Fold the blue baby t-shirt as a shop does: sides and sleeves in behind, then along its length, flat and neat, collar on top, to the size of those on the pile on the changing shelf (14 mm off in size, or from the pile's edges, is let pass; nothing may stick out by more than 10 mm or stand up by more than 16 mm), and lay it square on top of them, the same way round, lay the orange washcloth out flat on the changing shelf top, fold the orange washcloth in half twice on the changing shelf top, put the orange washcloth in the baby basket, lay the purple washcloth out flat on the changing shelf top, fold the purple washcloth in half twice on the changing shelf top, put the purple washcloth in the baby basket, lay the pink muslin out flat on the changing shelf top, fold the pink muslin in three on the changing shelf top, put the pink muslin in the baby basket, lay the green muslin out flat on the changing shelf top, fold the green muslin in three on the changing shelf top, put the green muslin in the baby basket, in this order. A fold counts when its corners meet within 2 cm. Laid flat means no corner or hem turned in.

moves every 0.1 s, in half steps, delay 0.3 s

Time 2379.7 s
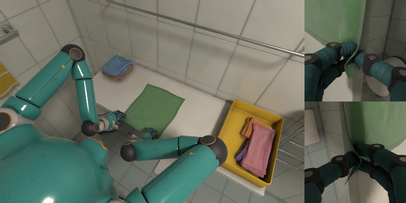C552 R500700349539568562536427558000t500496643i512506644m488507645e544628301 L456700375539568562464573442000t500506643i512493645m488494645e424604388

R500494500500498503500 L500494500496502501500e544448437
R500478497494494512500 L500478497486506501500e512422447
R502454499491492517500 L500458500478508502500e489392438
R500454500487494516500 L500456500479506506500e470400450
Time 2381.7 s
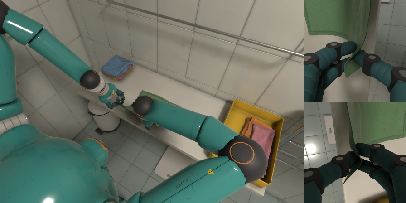C552 R502663351512594532550467580000t500496643i512507645m488507645e547591282 L458663377524594525450534420000t500506643i512494645m488494645e391554366

R502460503489500506500 L501460504491500507500e467524529
R501460504491500505500 L501460504489500506500e474524526
R501464504489500506500 L501464504489500506500e482526525
R504460505491500505500 L502462503489500506500e486522521
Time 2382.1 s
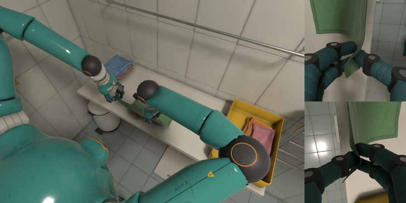C552 R502656351507597525552475582000t500496643i512507645m488507645e546589282 L458656378519597518449525418000t500506643i512493645m488494645e384559372

R502468503491500505500 L502470503492500506500e492520519
R501480502 L501482502495500504500
hold
hold
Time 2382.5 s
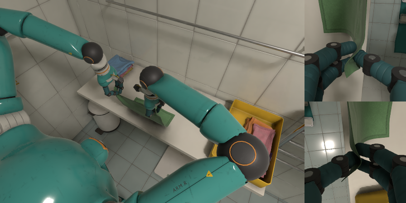C552 R502646352503599517552484584000t500496643i512507645m488507645e545586283 L458646378514599509448515416000t500506643i512493645m488494645e379565378

hold
L500500500
hold
R501502502
